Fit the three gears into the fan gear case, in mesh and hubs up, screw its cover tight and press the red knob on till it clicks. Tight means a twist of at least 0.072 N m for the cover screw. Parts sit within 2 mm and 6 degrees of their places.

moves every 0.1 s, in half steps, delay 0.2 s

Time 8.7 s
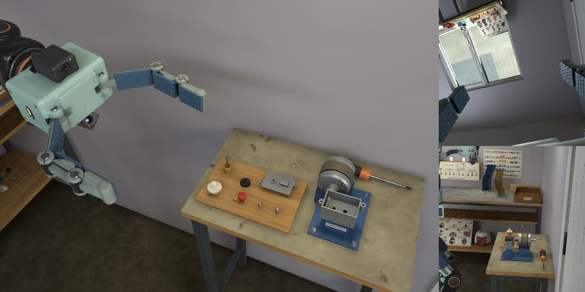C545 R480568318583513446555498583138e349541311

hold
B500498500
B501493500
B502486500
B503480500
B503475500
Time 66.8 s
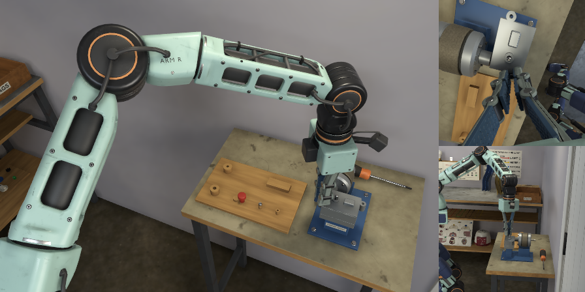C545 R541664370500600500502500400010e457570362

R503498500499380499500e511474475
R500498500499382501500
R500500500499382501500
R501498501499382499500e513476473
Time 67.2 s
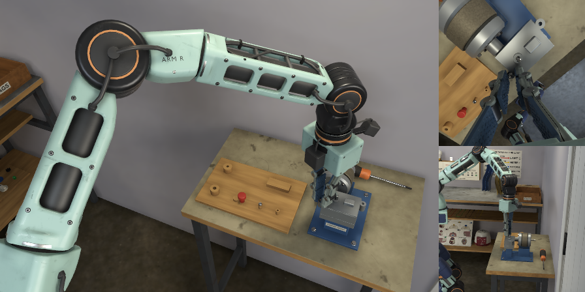C545 R541664370500600500565499424013e459566358

R500498500499384499500
R499500501497382500500
R500500500497380500500e515482470
R501500501499382499500
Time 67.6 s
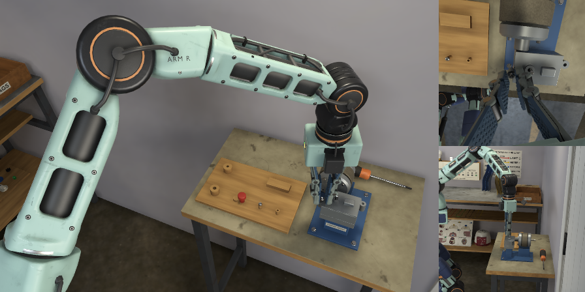C545 R541664370500600500600500503013e462560352

R500500500499382501500
R501498499499382501500e515486473
R500498500499400499487
R499500501500482500500
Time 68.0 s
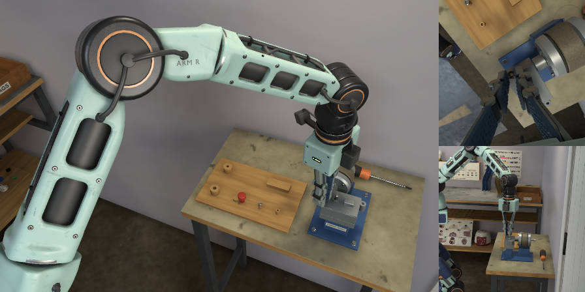C545 R541664370500600499560500580013e466557345

R500500500501570501500
R501502499503612500500e482514530
R501502499501620499500
R501502499500618500500
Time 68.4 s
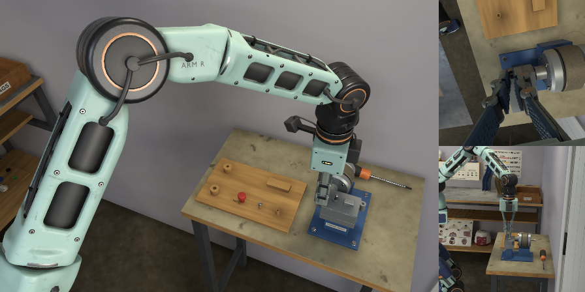C545 R541664370500600500545500589008e467556344

R501502499500618500500
R500502497500618500500e482522533
R500502497501618501500
R500502497503620500500
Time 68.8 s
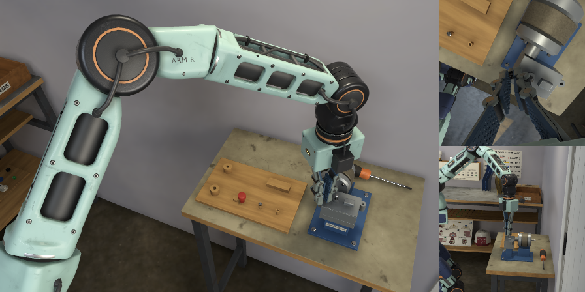C545 R541664371500600500598500519007e463560350

R499502499500618500500e482528533
R499502499500618500500
R499504499500616500500
R497504497501618501500e487530530
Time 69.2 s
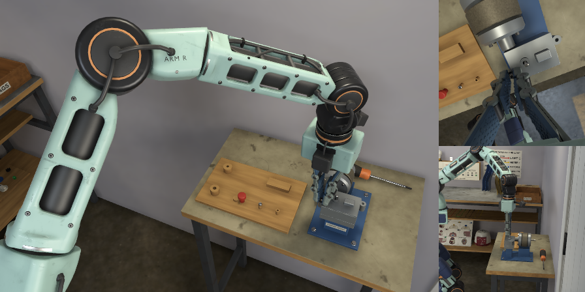C545 R541664371500600500576500435007e460565357

R497504497500602500514
R497502497500518500505
R499502499499430501500e506486486
R500502500499388501500
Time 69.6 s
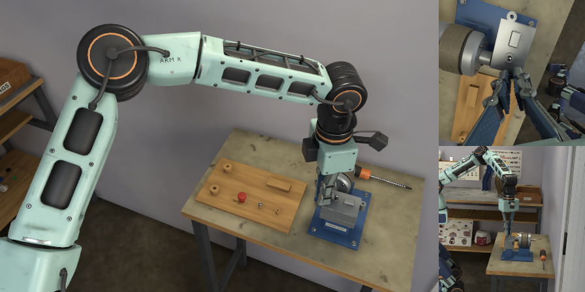C545 R541663371500600500502500400008e457570362

R501500501497382500500
R500498500499380499500e511474475
R500498500499382499500
R500500500497380500500
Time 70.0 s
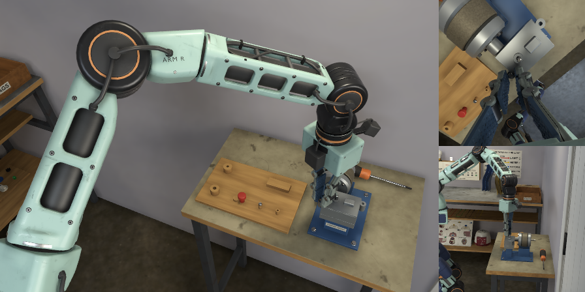C545 R541664370500600499565500424013e459566358

R500500500497380500500e517480472
R501500501499382501500
R500498500499384501500
R501498499499382499500e514482472
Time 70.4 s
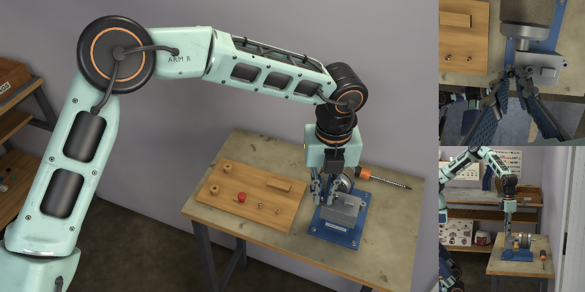C545 R541664370500600499600500504013e462561352

R500498500499380499500
R500500503499382499500
R500500500497390500500
R500500500499432501500e507494487
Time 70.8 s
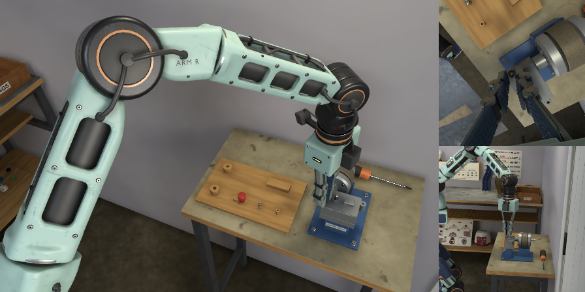C545 R541664370500600499560500580013e466557345

R500500500500476500500
hold
R500500500
R500500500500510500487
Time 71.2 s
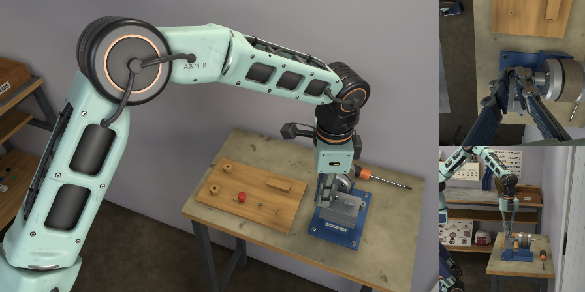C545 R541664370500600499511501599013e468555342

R500500500501550501500
R499500501503594500500
R499500499503614500500e482514530
R500500500501618501500
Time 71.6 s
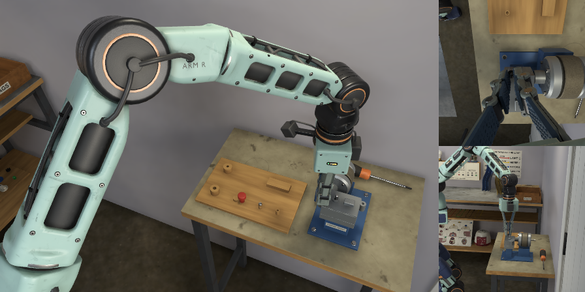C545 R541664370500600500527500596008e467556343

R500500500500620500500
R500502500500618500500
R500502500501618499500e482522533
R500502500503618500500
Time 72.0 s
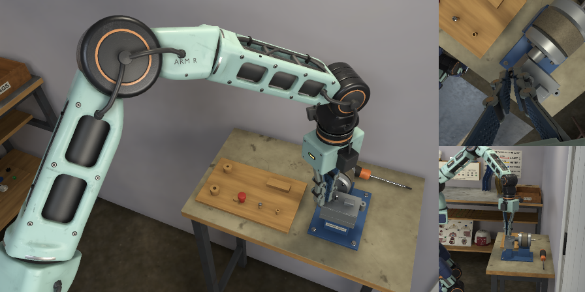C545 R541664370500600500591500541007e464559349

R500502500503618500500
R500502500501620501500e485528533
R500502500500618500500
R499502499500618500500
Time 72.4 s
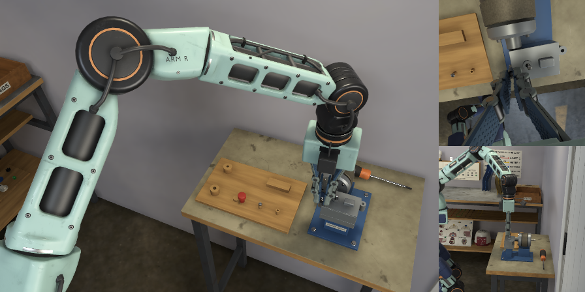C545 R541664370500600500589500454007e460563355

R499502499501618499500e489530528
R500502497501602499514
R500502497500518500505
R500502497499432501500e507486487
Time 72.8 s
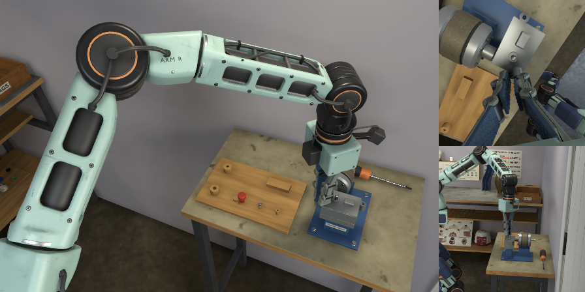C545 R541664371500600500519500402007e457569361

R500500500497390500500
R501500501497382500500
R500498500499382501500e514474472
R501498501500380500500
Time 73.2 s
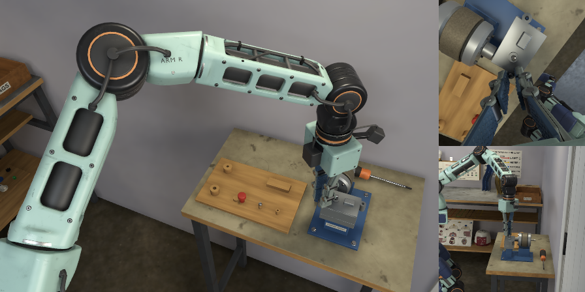C545 R541664370500600499546499411012e458568360

R499500501499382499500
R500500500497382500500e513480473
R500500500497382500500
R501498501499382501500
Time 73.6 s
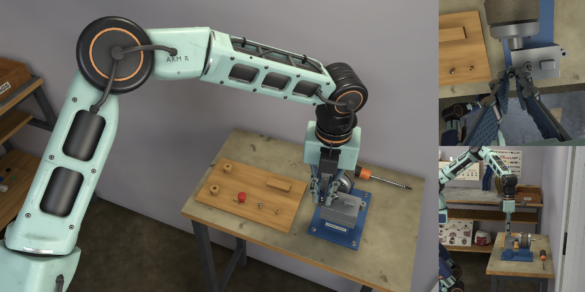C545 R541664370500600500598500481012e461562353

R501498499500384500500e515484473
R501500499499382499500
R499500501499380499500
R500498500497400500488
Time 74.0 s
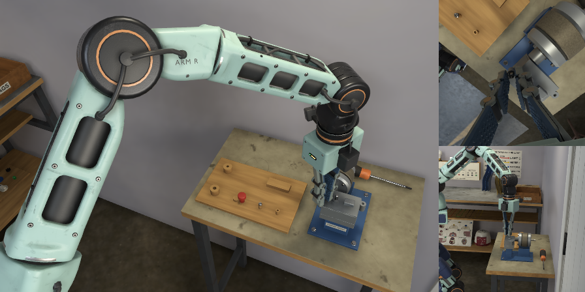C545 R541664370500600500577500564012e465558347

R500500500500484500500
R500500500503570500500e489508520
R500502500501612501500
R500502500500620500500
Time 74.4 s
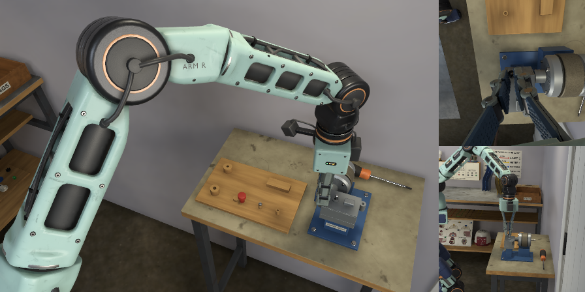C545 R541664370500600500528500596009e467556342

R500502500500620500500
R500502500503618500500e482520533
R499502499503618500500
R500502500500618500500
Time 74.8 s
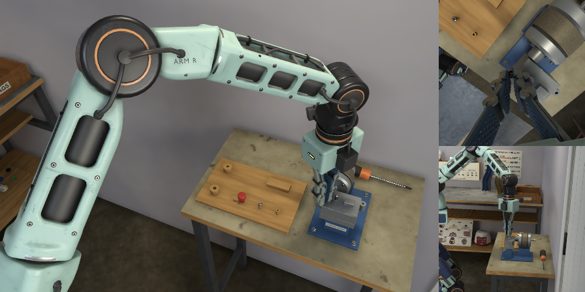C545 R541664370500600499592500540007e464559349

R500502500500616500500e485526533
R499502499501618499500
R499502499501620499500
R499502499501618501500e487532530
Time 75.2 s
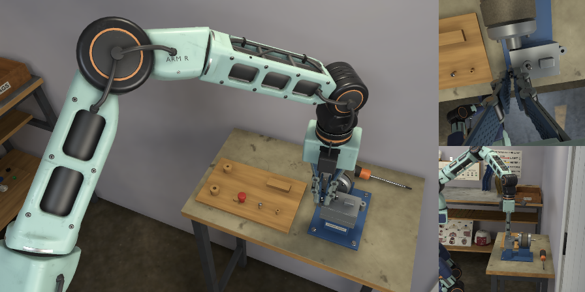C545 R541664370500600500589500455007e460564355

R499502499501618501500
R499502499500604500514
R500502497500520500505
R500502497500430500500e506486489
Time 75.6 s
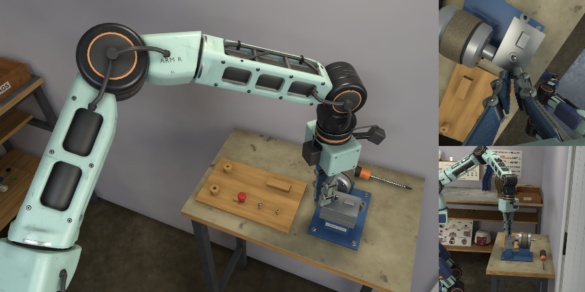C545 R541664371500600500520500402007e457569361

R500502500499388501500
R500500503497382500500
R501498501497382500500
R501498499499382499500e513476473
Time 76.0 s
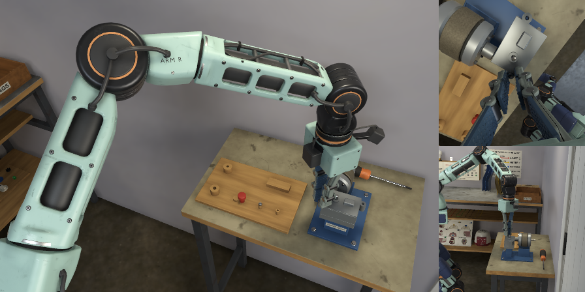C545 R541664370500600500546500411013e458568360

R500498500500382500500
R500500500497382500500
R501500501497384500500e514482475
R500500500497382500500
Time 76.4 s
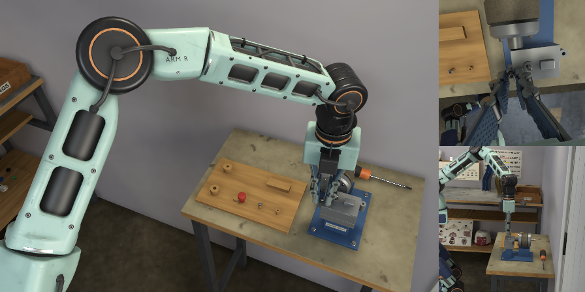C545 R541664370500600500598500481013e461562353

R500498500499382499500
R500498500500382500500e515484470
R500500500499382501500
R500500500497390500500
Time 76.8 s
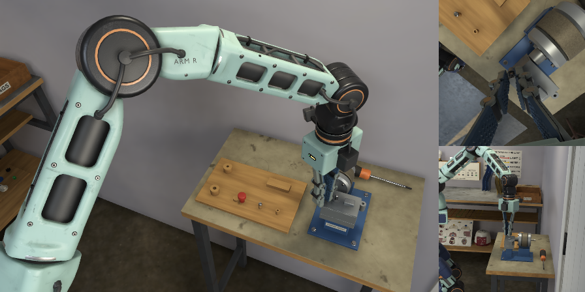C545 R541664370501600499576500565013e465558347

R501498501499432499500
R500500500500476500500
hold
R500500500
